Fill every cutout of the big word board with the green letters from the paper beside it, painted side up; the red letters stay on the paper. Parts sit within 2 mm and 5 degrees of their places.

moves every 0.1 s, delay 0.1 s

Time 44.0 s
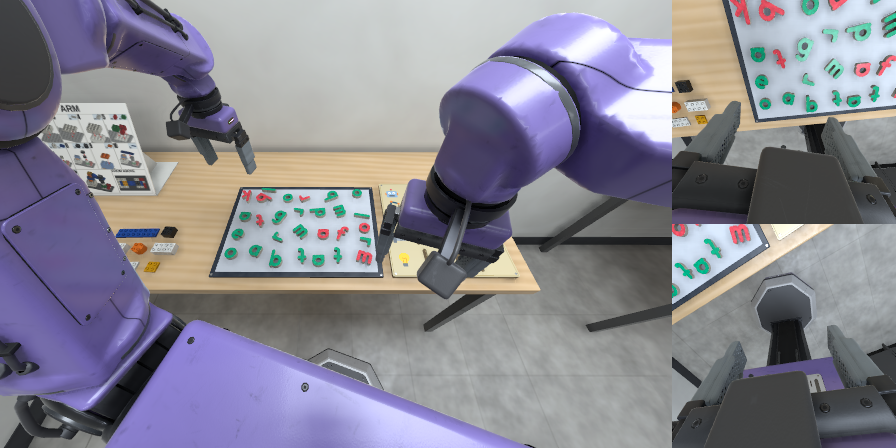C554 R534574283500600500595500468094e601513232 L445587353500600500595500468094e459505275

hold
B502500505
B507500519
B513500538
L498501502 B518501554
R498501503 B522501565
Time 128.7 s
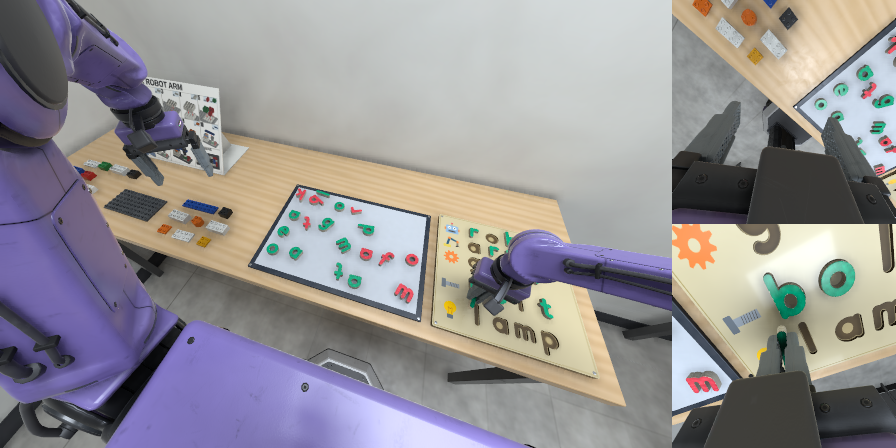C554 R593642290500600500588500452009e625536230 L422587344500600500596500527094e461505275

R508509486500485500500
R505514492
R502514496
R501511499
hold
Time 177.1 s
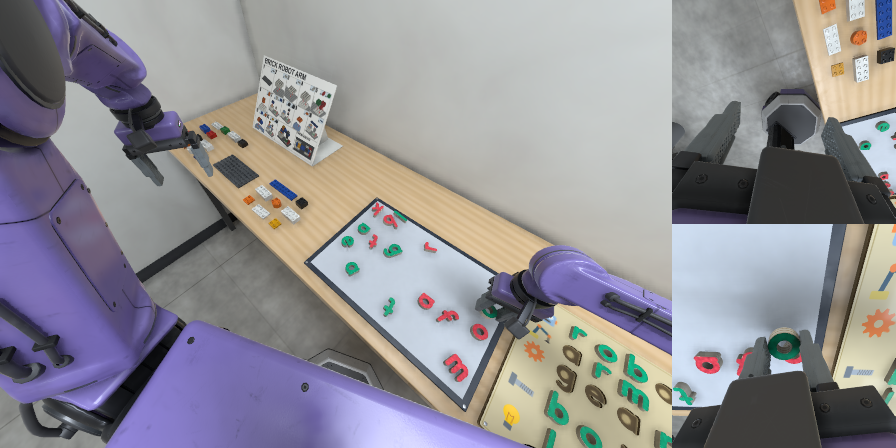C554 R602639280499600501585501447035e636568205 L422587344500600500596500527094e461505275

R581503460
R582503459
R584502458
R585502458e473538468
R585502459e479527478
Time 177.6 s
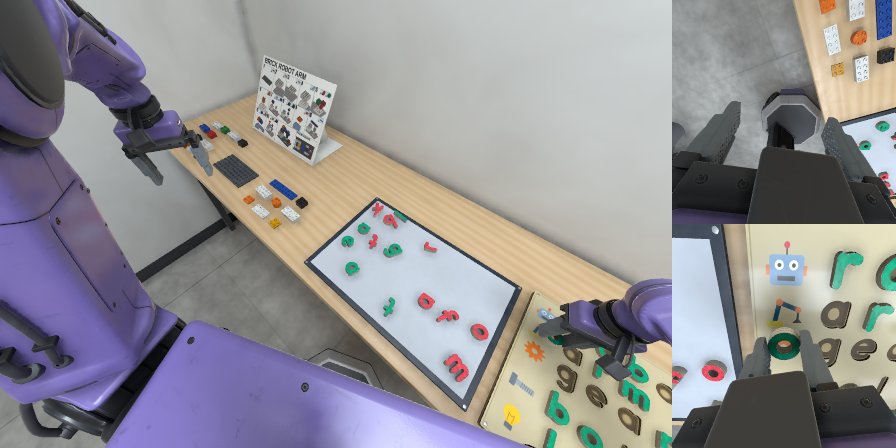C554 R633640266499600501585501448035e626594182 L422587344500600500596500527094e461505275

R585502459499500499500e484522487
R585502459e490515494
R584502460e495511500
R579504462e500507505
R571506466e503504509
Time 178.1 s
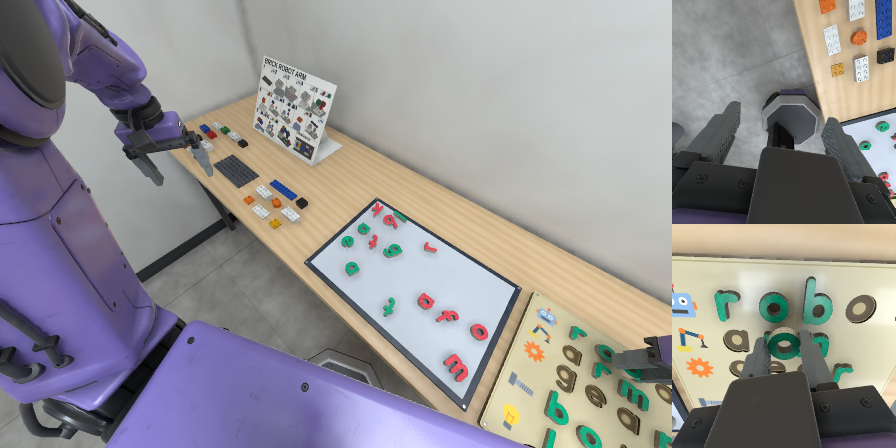C554 R664641251499600501585501448035e622600179 L422587344500600500596500527094e461505275

R557509472e504503509
R543510479e503502508
R527514486e501504506
R514516492
R506513497
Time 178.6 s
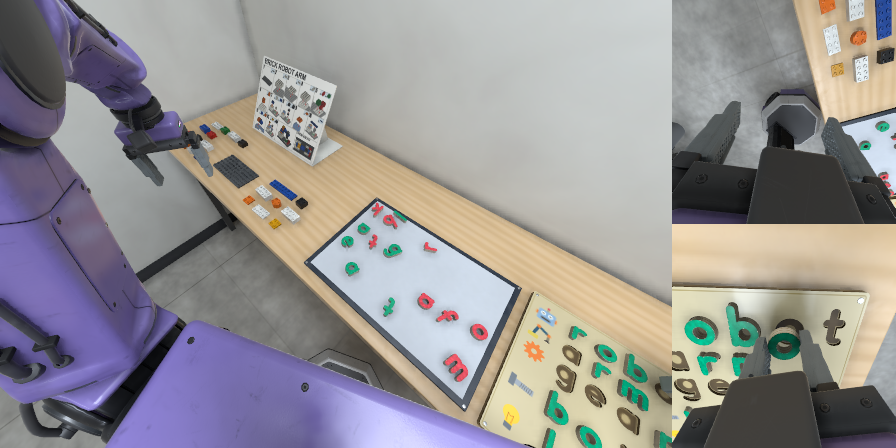C554 R680645243499600500585501448035e623602182 L422587344500600500596500527094e461505275

hold
hold
hold
hold
R500503499500500500492
R500506499
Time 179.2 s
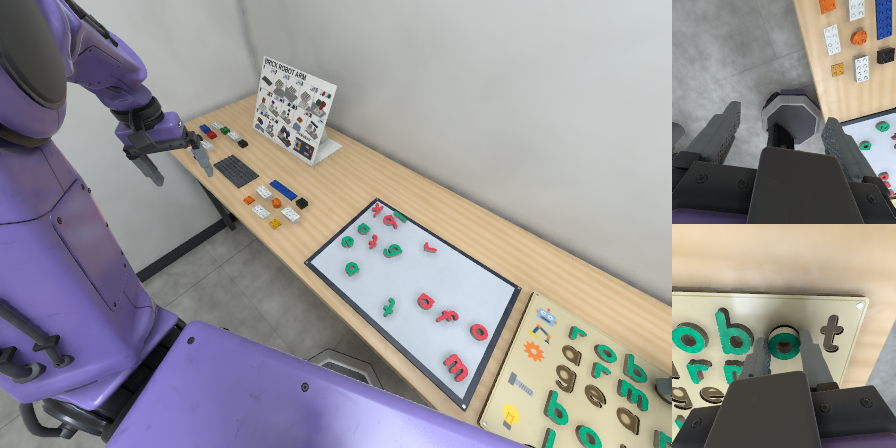C554 R681647242500600500585500448035e623602182 L422587344500600500596500527094e461505275

R500509499
R500510499
hold
hold
hold
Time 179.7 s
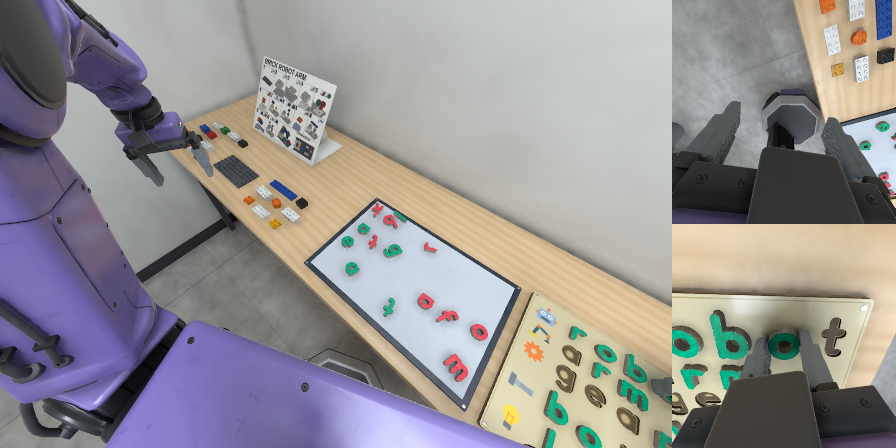C554 R681650242500600500585500448035e623603182 L422587344500600500596500527094e461505275

hold
R500502500500500500514
R500502500500500500506
hold
hold
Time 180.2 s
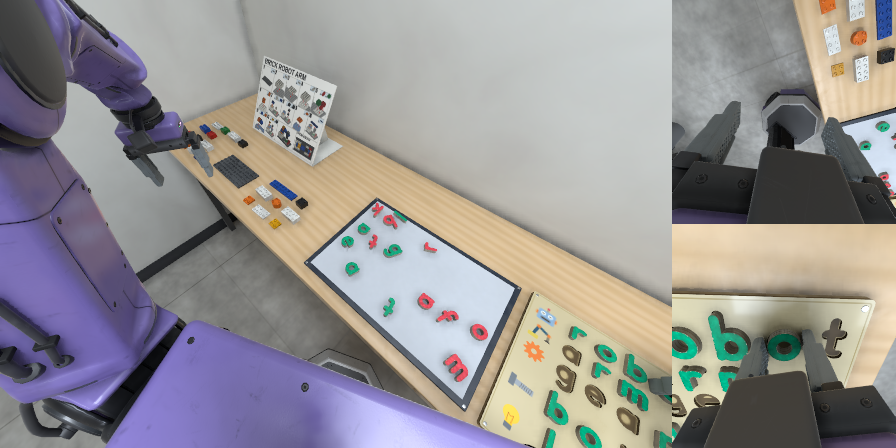C554 R681650242500600500585500448041e622603182 L422587344500600500596500527094e461505275

R500495500
R500487500
R497481502500497500500e502496499
R490480506500493500500e501497499
R480481512500485500500e500499498
R467483520500477500500e499498497
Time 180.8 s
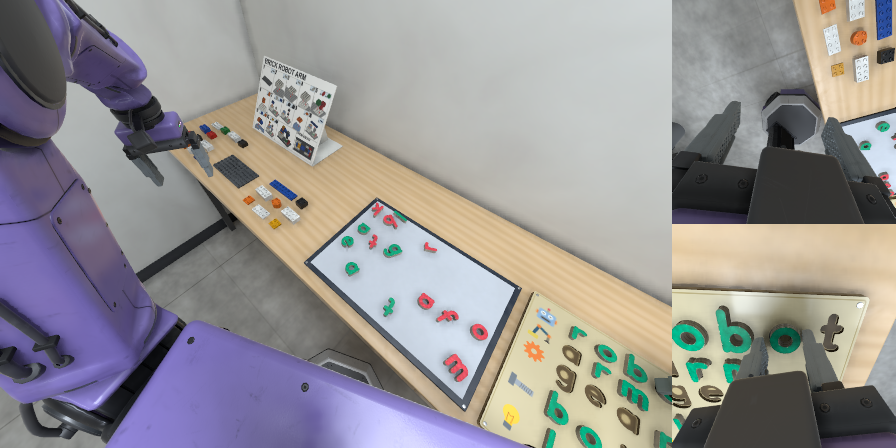C554 R679645243500600500587500451041e623602182 L422587344500600500596500527094e461505275

R454486527500469500500e499499497
R442489533500462500500e499500498
R434493536500457500493e500501501
R429497537500455501500e502500503
R427499536500454501500e504498506
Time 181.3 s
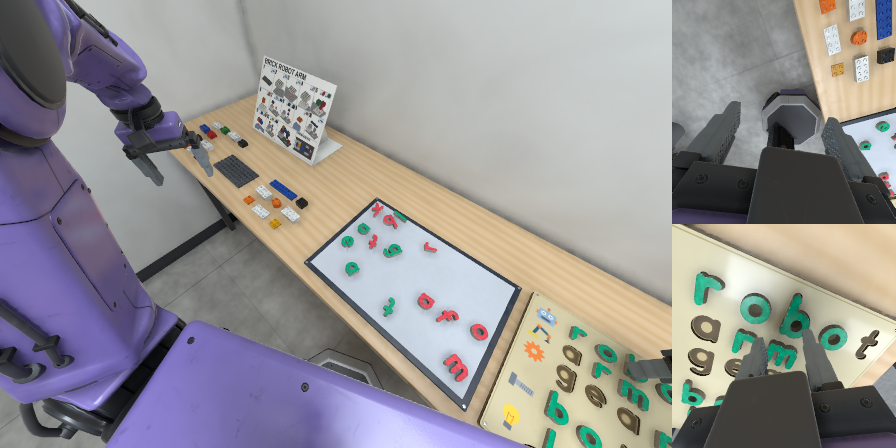C554 R661640254501600500600499493034e622602181 L422587344500600500596500527094e461505275

R426500535500454501500e507496510
R425500533500453501500e509494513
R424500532500453500500e513489517
R423499530500453500500e520472521
R422499529500454501500e527451527
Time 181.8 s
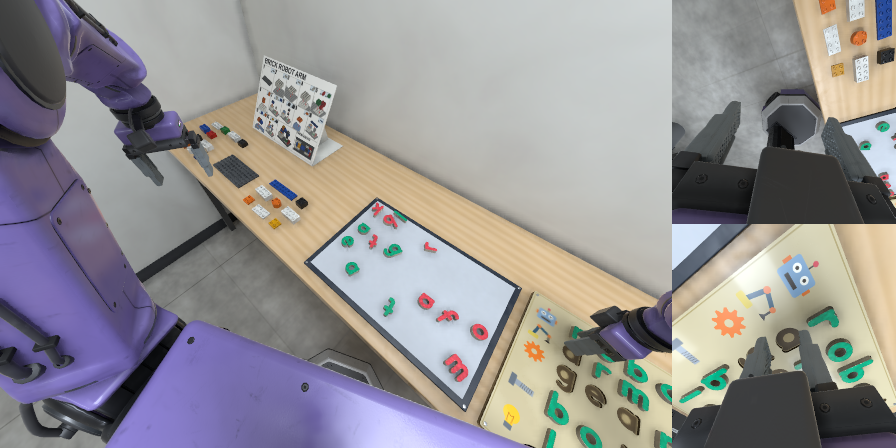C554 R633640268501600500586499551034e627598186 L422587344500600500596500527094e461505275

R422500526500454501500e530426537
R421500524500454501500e528404550
R421501521500454501500e517394565
R420501520500453501500e503399578
R419501519500453501500e491418584
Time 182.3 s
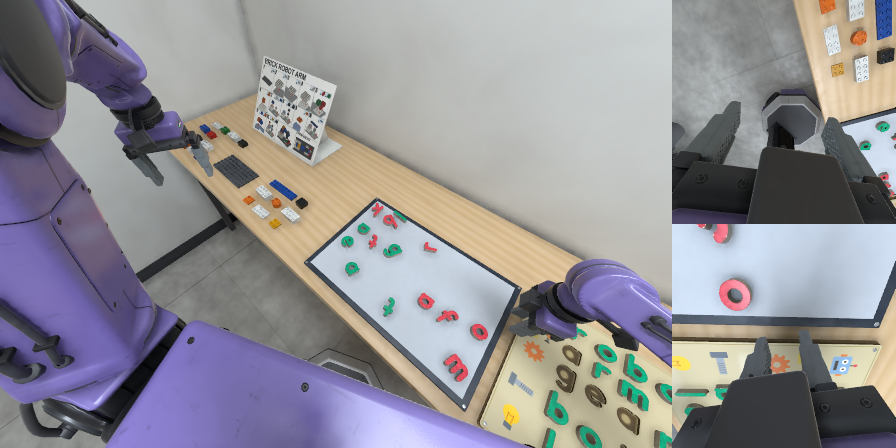C554 R601640279502600499536500593034e636564206 L422587344500600500596500527094e461505275

R418501517500453502500e481439585
R417501515500453502500e475457583
R417501513500453502500e470470580
R416502511501453502500e464481578
R416503509500453502500e459490576
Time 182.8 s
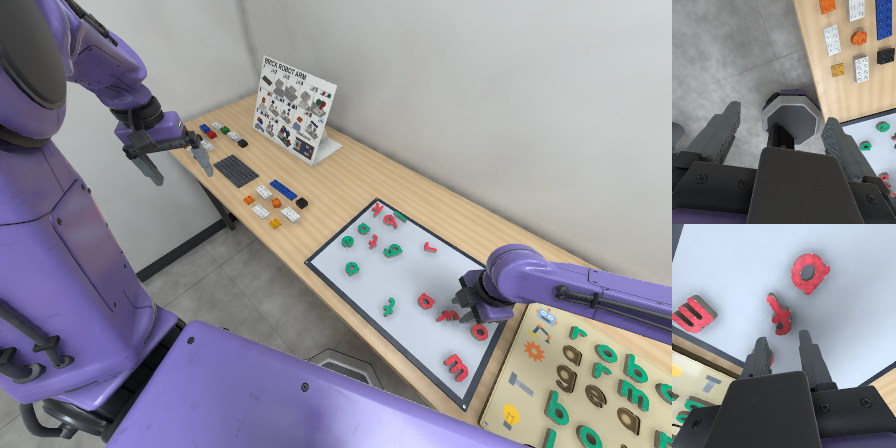C554 R571640285502600499476501597034e627545239 L422587344500600500596500527094e461505275

R418505507500455502500
R424508506500458502500
R435511504500464502500
R450513503501471502500
R466511501501480502500
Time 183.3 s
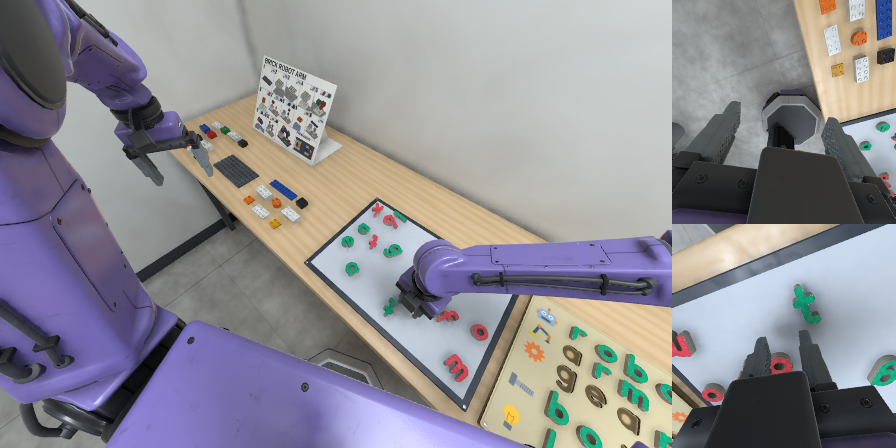C554 R546643287502600499433502574034e611544263 L422587344500600500596500527094e461505275

R481508501501488502500
Re497507506
hold
hold
hold
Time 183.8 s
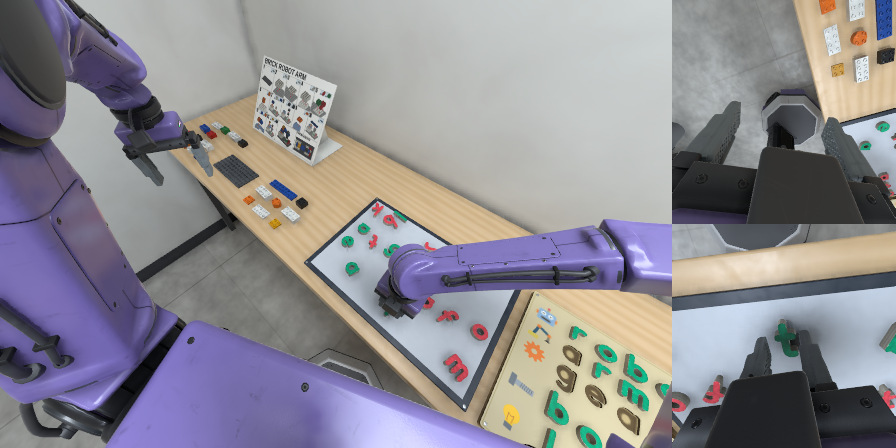C554 R539645288500600500423500564034e608547266 L422587344500600500596500527094e461505275

hold
R499507501
R499513501
R499515501
R500511500
